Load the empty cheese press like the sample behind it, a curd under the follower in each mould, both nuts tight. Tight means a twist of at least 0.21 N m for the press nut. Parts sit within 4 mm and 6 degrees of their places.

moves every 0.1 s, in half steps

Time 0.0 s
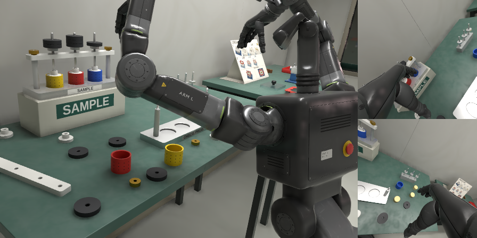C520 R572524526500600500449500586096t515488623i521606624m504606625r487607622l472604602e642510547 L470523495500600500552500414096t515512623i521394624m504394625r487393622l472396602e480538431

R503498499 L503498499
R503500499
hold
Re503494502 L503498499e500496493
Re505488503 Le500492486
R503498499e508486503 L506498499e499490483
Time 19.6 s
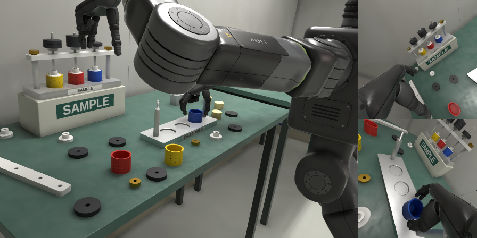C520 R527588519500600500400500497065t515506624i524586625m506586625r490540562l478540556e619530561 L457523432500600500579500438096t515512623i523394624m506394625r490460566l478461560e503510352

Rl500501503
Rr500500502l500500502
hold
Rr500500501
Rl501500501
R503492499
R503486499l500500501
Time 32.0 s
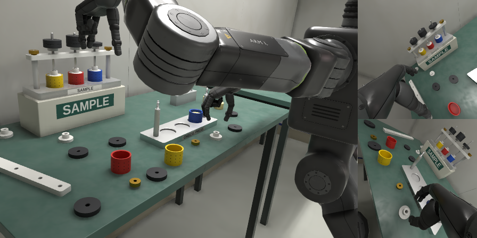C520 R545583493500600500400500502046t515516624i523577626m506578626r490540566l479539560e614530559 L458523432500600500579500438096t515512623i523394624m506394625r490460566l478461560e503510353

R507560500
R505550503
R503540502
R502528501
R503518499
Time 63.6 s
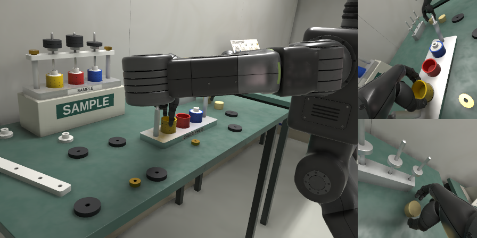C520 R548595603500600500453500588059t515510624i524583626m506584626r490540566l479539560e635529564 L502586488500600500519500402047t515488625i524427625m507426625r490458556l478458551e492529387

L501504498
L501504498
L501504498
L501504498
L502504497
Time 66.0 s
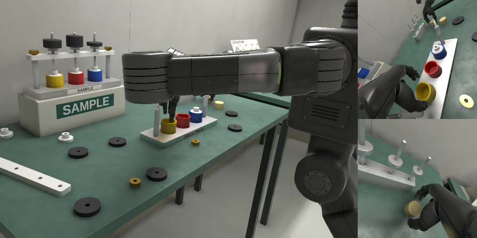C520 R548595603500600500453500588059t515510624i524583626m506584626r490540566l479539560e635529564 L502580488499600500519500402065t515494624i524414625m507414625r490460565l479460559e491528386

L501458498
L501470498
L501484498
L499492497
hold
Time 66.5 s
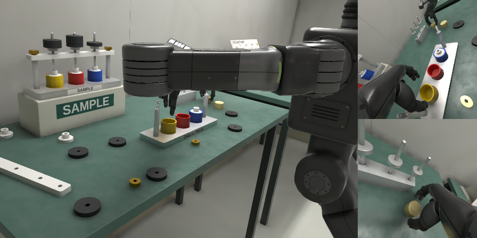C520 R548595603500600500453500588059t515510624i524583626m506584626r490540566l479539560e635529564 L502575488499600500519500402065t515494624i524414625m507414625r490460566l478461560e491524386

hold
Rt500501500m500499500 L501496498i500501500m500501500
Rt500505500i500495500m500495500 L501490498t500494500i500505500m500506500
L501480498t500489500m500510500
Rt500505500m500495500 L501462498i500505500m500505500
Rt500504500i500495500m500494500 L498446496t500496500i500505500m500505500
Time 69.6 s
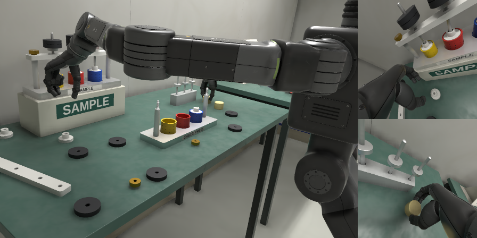C520 R548595603500600500453500588037t515519624i524571625m507571625r490543556l478541551e635529564 L422566464501600501597499476044t515482625i524424625m506424625r490460566l479461560e491518392

L497586501
L502582501e500532507
L501574498e502528508
L502562497e502526508
L502552497
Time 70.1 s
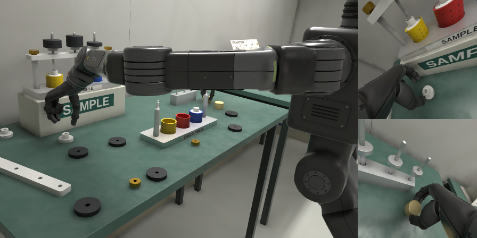C520 R548595603500600500453500588037t515519624i524571625m507571625r490543556l478541551e636529564 L421585464500600501597500476044t515482625i524424625m506424625r490460566l479461560e491527394

L502546497
L503536499
L503524499
L503514499
L502504497
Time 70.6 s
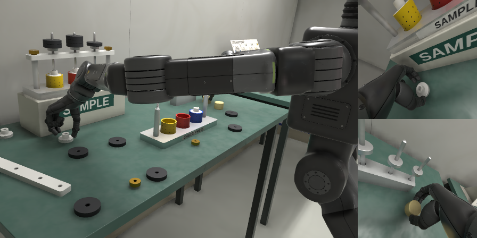C520 R548595603500600500453500588037t515519624i524571625m507571625r490543556l478541551e635529564 L421596464500600501597500476044t515482625i524424625m506424625r490460566l479461560e491531395

hold
hold
hold
R503488499 Lt500497500i500503500m500503500
R504478498 Lt500494500i500505500m500505500
R505458496 Li500505500m500505500
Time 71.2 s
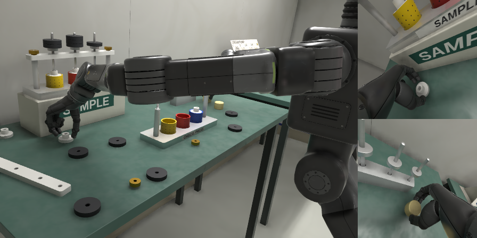C520 R548593603500600500453500588037t515519624i524571625m507571625r490543556l478541551e636528564 L421596464500600501597500476039t515480625i524426625m506426625r490460566l479461560e492531395

R506440494 Lt500495500i500505500m500505500
R506420494 Lt500496500i500505500m500505500
R505412489 Lt500496500i500505500m500505500
R499408476e503462502 Lt500495500i500505500m500505500
R492414461500496500500e499462502 Lt500495500i500505500m500505500
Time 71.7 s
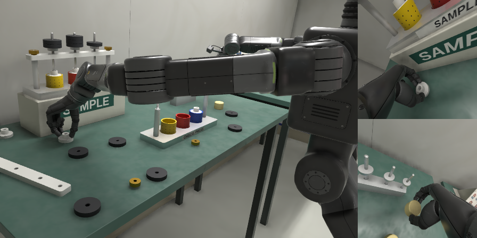C520 R549574600500600500453500588037t515519624i524571625m507571625r490543556l478541551e639521565 L421596464500600501597500476024t516473625i524434625m506434625r490460566l479461560e491531395

R483426441500486500500 Lt499495500i500505500m500505500
R474442426500476500500 Lt499495500i500505500m500505500
R468454417500474500500 Lt500495500i500505500m500505500
R467464412498474499500 Lt500498499i500501499m500501499
R467468412498476499500 Lt501493498i499502499m500502499r500500499l500500499
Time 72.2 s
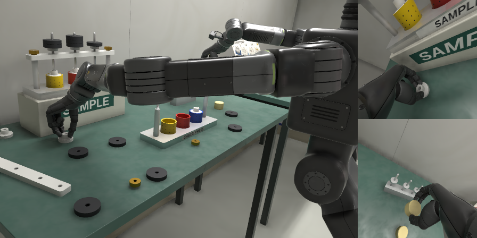C520 R543560584500600501439499579037t515519624i524571625m507571625r490543556l478541551e637516565 L421596464500600501597500476015t515469625i524439626m507439626r490460566l479461560e491532395

R467472412500476500500e473484497 Lt501489496i499504498m500504497r500500497l500500497
R468474410500476500500e467482495 Lm500504498
R468474410500476500500e466482494 Lm499505498r500500497l501500497
R468476410500474500500 Lt501491498i499505499r500500497l501499498
R468474413500474500500 Lr500500497l501499498
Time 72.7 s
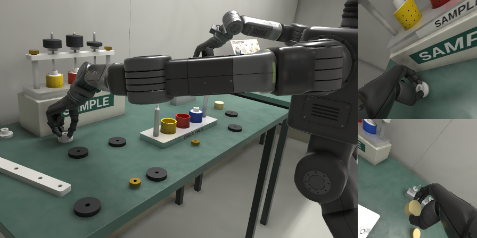C520 R533553558500600501421499562037t515519624i524571625m507571625r490543556l478541551e629512563 L421596464500600501597500476014t515467624i524439625m506439625r490460562l479460556e492531395

R469478411498476499500
R469480411497476501500 Lr500500497l500500498
R467488407499474502500
R468494406500474500500e450490485 Lr500499497l500500498
R471502405500476500500
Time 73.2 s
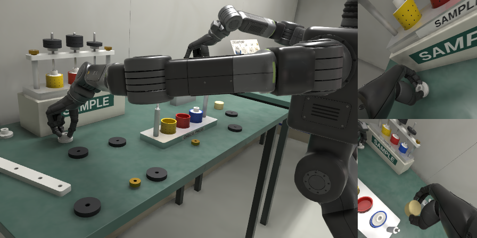C520 R524549534500600500409500542037t515519624i524571625m507571625r490543556l478541551e616510560 L421596464500600501597500476014t515468624i524439625m506439625r491460558l479460553e492531395

R473504406500476500500
R473510406499474502500 Lr499499499l500499499
R473514409499474502500
R479532418500476500500e452514478
R483550430500480500500e460520481 Lt500491497r500499499l500499499e498500503
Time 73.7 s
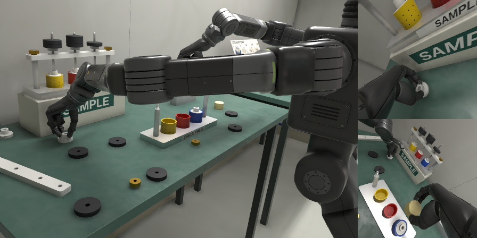C520 R516554511500600501402500521037t515519624i524571625m507571625r490543556l478541551e602511554 L421596464500600501597500476014t515468624i524439625m506439625r490459557l479459552e491531395

R491564451499488502500e473532487
R497566472
R504574491
R504560498 L503496502
R504548500500500500500
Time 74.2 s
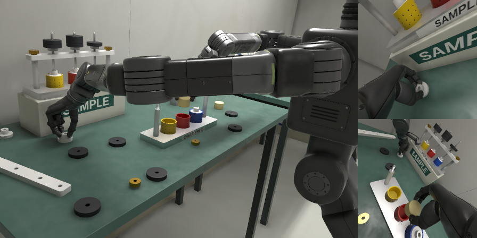C520 R514572503500600500401500516037t515519624i524571625m507571625r490543556l478541551e598521553 L421596464500600501597500476013t515467624i524439625m506439625r490458556l478458551e491531395

R504536500
R503524499t502510499
R502514501
R502506501
hold
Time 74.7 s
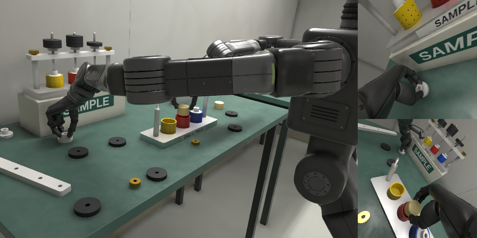C520 R514578503500600500401500516037t516519625i524571625m507570625r490543556l478541551e598525552 L421596464500600501597500476013t515467624i524439625m506439625r490458556l478458551e491531395

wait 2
Rt500510498
hold
L504496500
Li499506498m501504499r500499500
hold
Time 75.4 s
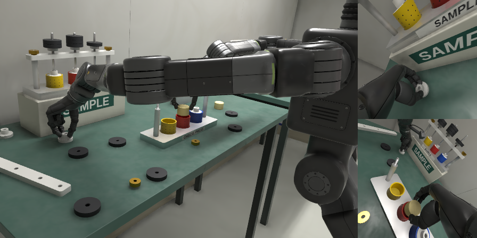C520 R514578503500600500401500516037t516519624i524571625m507570625r490543556l478541551e598525552 L421596464500600501597500476013t515467624i524439625m506439625r490458556l478458551e491531395

hold
R504500500
R506502502
R506506502
R503508502
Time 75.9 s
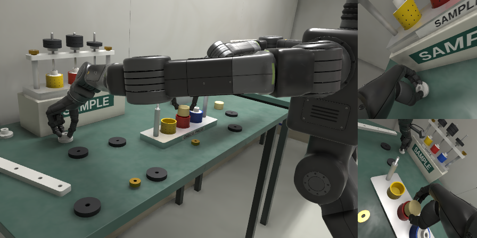C520 R515579504500600500401500516037t516519624i524571625m507570625r490543556l478541551e599525553 L421596464500600501597500476014t515468624i524439625m507439625r490457556l478458551e491531395

R502508501501500498500
R503508499t499510498
R503508499
R503508499
R504508500
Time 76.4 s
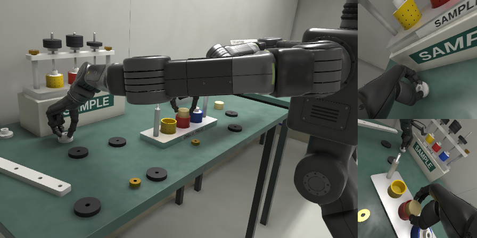C520 R515582504501600501401500516037t515519624i524571625m507571625r490543556l478541551e598527552 L421596464500600501597500476014t515468624i524439625m507439625r490457556l478458551e491531395

R504508500e500500500
R504506500e500498500
hold
R503500499
hold
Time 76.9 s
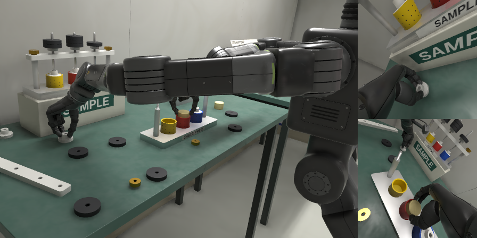C520 R515583504501600501401500516037t515519624i524571625m507571625r490543556l478541551e598527552 L421596464500600501597500476014t515468624i524439625m507439625r490457556l478458551e491531395

hold
Rt500505500i500498500m500497500 Lt502491498m500505498
Rt501500500i500499500m500499500
Rt500499500i500501500m500501500
Rt500499500i500502500m500502500
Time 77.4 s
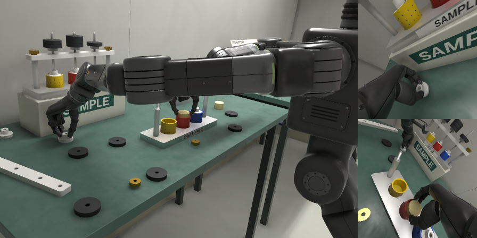C520 R515583504501600501401500516040t515517624i524572625m507572626r490543556l478541551e598527552 L421596464500600501597500476014t515468624i524439625m507440625r490457556l478458551e491531395

Rt500498500i500503500m500503500
Rt500497500i500503500m500503500
Rt500492500i500509500m500510500r500498504l500500502
Rt500494500m500509499r500499503l500499503
Rt500497500r500498507l501498506
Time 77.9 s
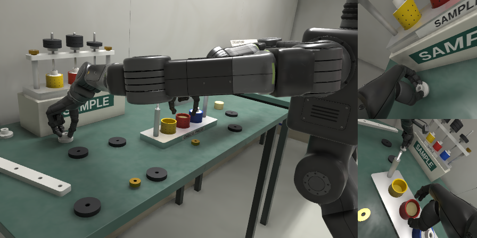C520 R515583504501600501401500516055t515511624i524581626m507581626r490542558l478541553e598527552 L421596464500600501597500476014t515468624i524439625m507440625r490457556l478458551e491531395

Ri499502500r500500504
Rr500500504l500500503
Rr500500502l500500502
Rr500500502l500500502
hold
Rr500499501
Rr500499501
hold
